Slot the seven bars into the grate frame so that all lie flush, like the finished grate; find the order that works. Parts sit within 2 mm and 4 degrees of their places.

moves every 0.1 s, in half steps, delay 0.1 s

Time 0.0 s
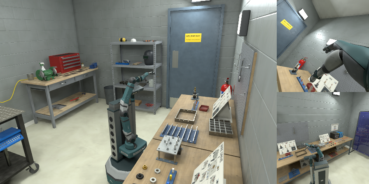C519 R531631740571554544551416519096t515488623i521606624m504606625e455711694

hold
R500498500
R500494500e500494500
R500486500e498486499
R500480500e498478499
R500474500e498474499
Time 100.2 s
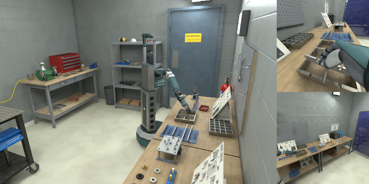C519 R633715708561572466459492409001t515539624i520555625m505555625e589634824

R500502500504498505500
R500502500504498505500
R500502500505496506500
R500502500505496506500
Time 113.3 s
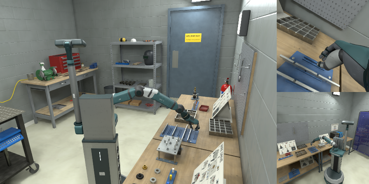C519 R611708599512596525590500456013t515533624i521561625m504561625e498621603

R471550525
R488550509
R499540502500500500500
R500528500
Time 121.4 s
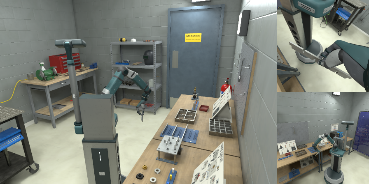C519 R502699660524590464403525500001t515540624i521555625m504556625e464588643

R465504516504468518500
R467504517504468518500
R468504516504468518500
R468504516505468519500
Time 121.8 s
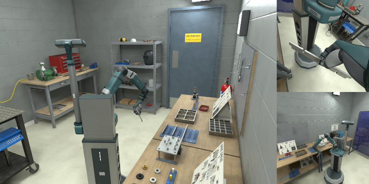C519 R495701665519594472404513477001t515539624i521555625m504556625e462588647

R468504516505470519500
R475502513504476515500
R483502509502482511500i499489495m500495498
R492500504501490508500
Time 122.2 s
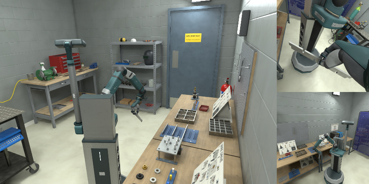C519 R488702668512597478410502457001t515539624i521555625m504556625e460589650

R497498500
hold
hold
B501500499
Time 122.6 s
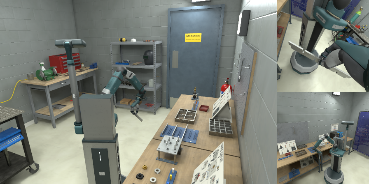C519 R487702668510597479411500454001t515539624i520555625m504556625e460590651

B505500497
B512500492
B522500487
B531500482
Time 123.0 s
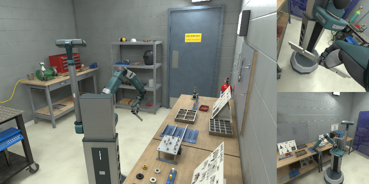C519 R489702670510597479410500456001t515539624i520555625m504556625e461590653

B539499478
B547499473
B554499470
B559498466
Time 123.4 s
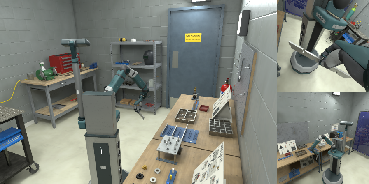C519 R496702683509597478407500463001t515539624i520555625m504556625e466590666

B563498463
B567498462
B569498461
B569497459
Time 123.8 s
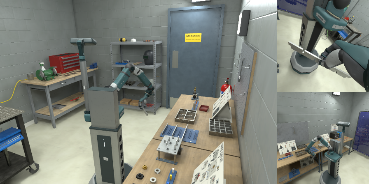C519 R509702702506597477404500473001t515539624i520555625m504556625e477590688

B569497460
B567498462
B564498465
B560498465
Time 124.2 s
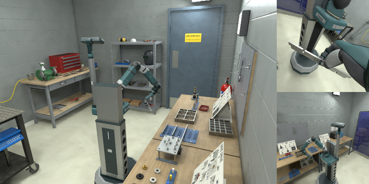C519 R525702720503597477401500485001t515539624i520555625m504556625e492590710

B555498468
B548498472
B541499478
B533499483
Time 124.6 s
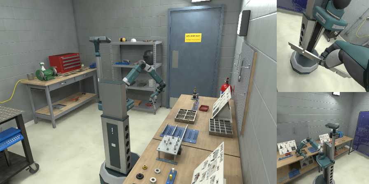C519 R539702732501597476400500495001t515539624i520555625m504556625e505590726

B524499487
B515500492
B506500497
B502500495
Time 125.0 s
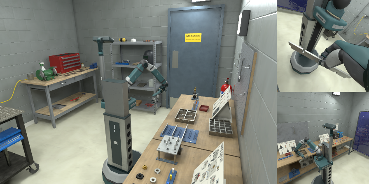C519 R544702737500597476400500498001t515539624i520555625m504556625e512590733

B501500489
B503500482
B504499475
B506499468
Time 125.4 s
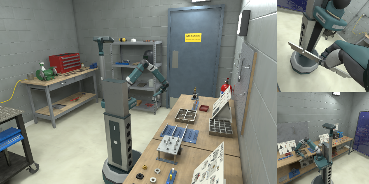C519 R546702735500597477400500501001t515539624i520555625m504556625e513590732

B507499462
B509499457
B510499452
B511499446
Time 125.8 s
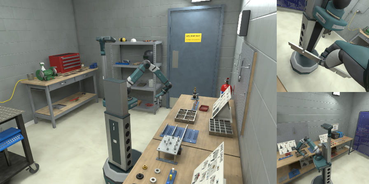C519 R551702726497597477401500514001t515539624i520555625m504556625e518590728

B511499441
R501498498 B512499436
B513499431
B514499427
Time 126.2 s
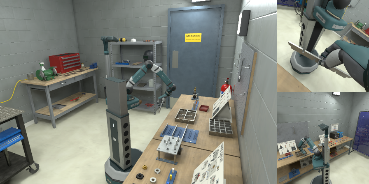C519 R557702711492597478405500532001t515539624i520555625m504556625e524590720

B515498424
B516498422
B516498421
B516498420
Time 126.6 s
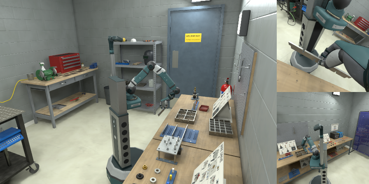C519 R560702691487597480415500553001t515539624i520555625m504556625e530590707

B516498417
B516498417
B516498417
Rt502514495m501494498 B516498418
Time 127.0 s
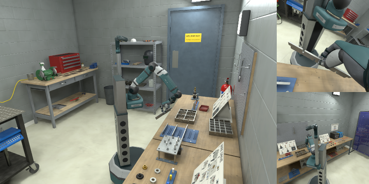C519 R558702670483597484431500573001t514539624i520555625m504556625e534590693

B515498419
B515498420
B515498422
B514498426
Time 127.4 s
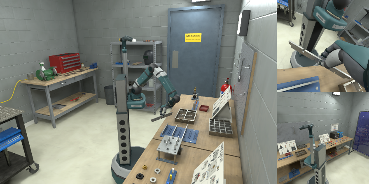C519 R551702650480597489451500587001t515539624i520555625m504555625e533590679

B513498430
R499498502 B512498434
B512498438
B511498443
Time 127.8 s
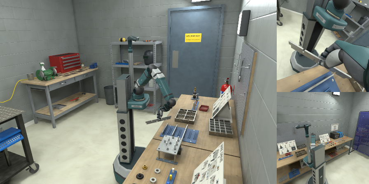C519 R541702636478597493471500596001t515539624i520555625m504555625e530590667

B509498448
B508498454
B507498459
R502498501 B506498466
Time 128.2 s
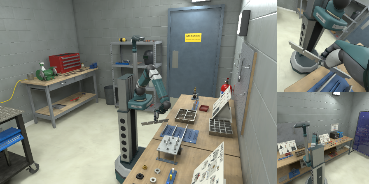C519 R532702626477597497486500599001t515539624i520555625m504555625e525590658

B505498473
B504498479
R502498501 B502498485
B500498491
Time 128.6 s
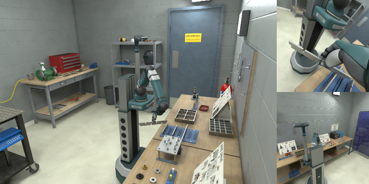C519 R528702622477597499493500600001t515539624i520555625m504555625e523590654

R502498501
hold
hold
hold
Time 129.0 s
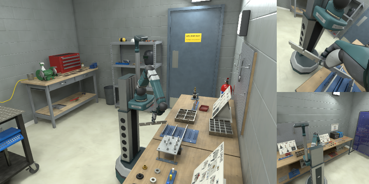C519 R527702622477597499494500600001t515539624i520555625m504555625e522590654

hold
hold
R519498512500494500500 B500500500
R539500527500484500500
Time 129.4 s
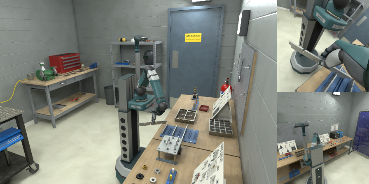C519 R527702622477597499493500600001t515539624i520555625m504555625e522590654

R561500542500476500500
R577500551500470500500
R583500556500466500500
R583500556502466501500
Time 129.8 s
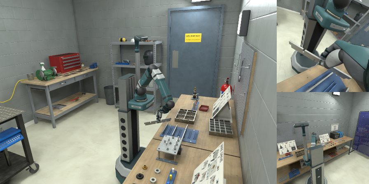C519 R542703632477597494474500597001t515539624i520555625m504555625e530589659

R583500556502466501500
R583502553500466500500
R582502555500468500500
R582502555500468500500
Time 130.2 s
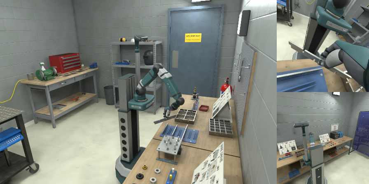C519 R561704644478597488450500587001t515539624i520555625m504555625e543590668

R583502553501468498500
R584500551501470498500
R584500551502472501500
R584502551500474500500
